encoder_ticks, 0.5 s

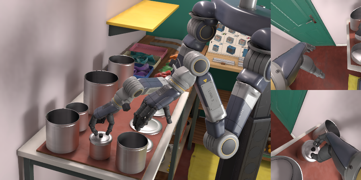R joints 4 21 -32 85 -15 -76 46, 539 -102 122, 0 0 -100, 96 -29 0, 31, tips 15 24 124, 24 69 125, 6 70 125, -10 40 66, -21 40 59. L joints 20 35 -20 121 12 -115 10, 459 202 338, 0 0 -100, -100 0 0, 96, tips 15 12 123, 21 -106 124, 4 -106 125, -13 -107 122, -28 -104 102. Torso joints 728. Base. Camera 896 1106 910, -34 -84 -42, -94 33 9
2091,2291,1679,3012,1877,1178,2573,31,15,24,124,24,69,125,6,70,125,-10,40,66,-21,40,59,2275,2444,1815,3422,2187,734,2163,96,15,12,123,21,-106,124,4,-106,125,-13,-107,122,-28,-104,102,728,0,0,2048

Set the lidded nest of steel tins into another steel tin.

2087,2306,1684,3037,1886,1142,2561,30,15,24,124,24,70,125,6,70,125,-10,40,66,-21,39,60,2275,2444,1815,3422,2187,734,2163,96,15,12,123,21,-106,124,4,-106,125,-13,-107,122,-28,-104,102,728,0,0,2048
